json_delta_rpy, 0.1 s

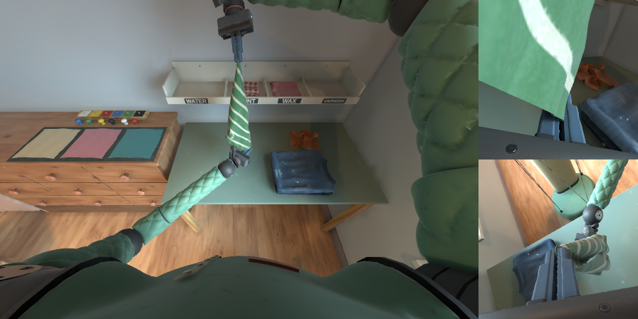R 765 4 1393, -58 -10 -81, 21 94 -27, 2. L 753 -59 925, 78 -61 -14, -62 -79 0, 2. Base. Head 0 52. Camera 141 1 1620, 61 0 -79, 0 -100 0

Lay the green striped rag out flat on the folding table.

{"right": {"position": {"x": -0.7, "y": -1.8, "z": -1.2}, "rotation": {"roll": 0.2, "pitch": 0.3, "yaw": -2.0}, "grip": 0.03}, "left": {"position": {"x": -0.8, "y": 4.5, "z": 4.0}, "rotation": {"roll": 0.7, "pitch": 0.7, "yaw": -1.1}}}
